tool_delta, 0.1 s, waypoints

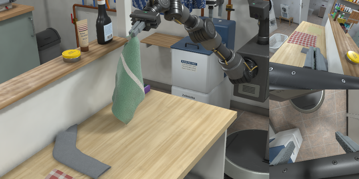R 425 673 2235, 0 100 0, -57 0 -82, 110. L -26 492 1475, -50 29 -82, -85 -1 52, 5. Camera 879, -2 44 90, 100 4 0

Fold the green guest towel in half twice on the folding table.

R500500500 L464475484524482486495
